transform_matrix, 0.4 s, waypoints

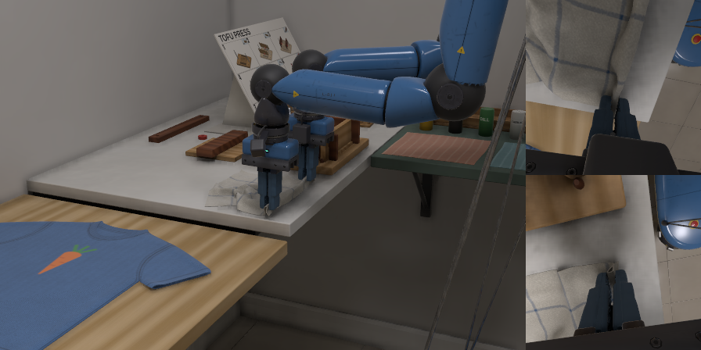R 453 60 27, 3 0 -100, -100 3 -3, 8. L 450 245 28, 3 0 -100, -100 -2 -3, 8. Base. Camera -119 1388 506, 43 -85 -32, -89 -45 -1
right matrix: -0.026 -0.999 0.029 0.453 -1.000 0.026 0.000 0.060 -0.001 -0.029 -1.000 0.027; gripper: 0.008
left matrix: 0.019 -0.999 0.026 0.450 -1.000 -0.019 -0.001 0.245 0.001 -0.026 -1.000 0.028; gripper: 0.008
base: 0.000 0.000 0.000

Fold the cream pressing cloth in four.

right matrix: -0.017 -1.000 0.000 0.450 -1.000 0.017 -0.001 0.060 0.001 0.000 -1.000 0.013; gripper: 0.044
left matrix: 0.019 -1.000 0.000 0.449 -1.000 -0.019 -0.005 0.245 0.005 0.000 -1.000 0.014; gripper: 0.044
